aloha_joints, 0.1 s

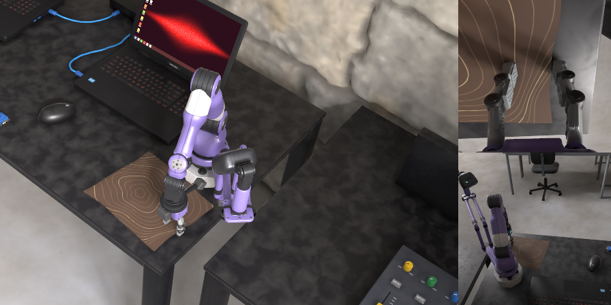R joints -63 20 126 0 41 23, 107 210 755, -6 -11 -99, -64 76 -4, 39. Camera 287 1290 2234, -18 -66 -73, -98 13 12
[-1.094, 0.347, 2.207, -0.003, 0.709, 0.400, 0.47]

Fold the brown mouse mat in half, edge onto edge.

[-0.953, 0.322, 2.255, -0.147, 0.649, 0.334, 0.41]
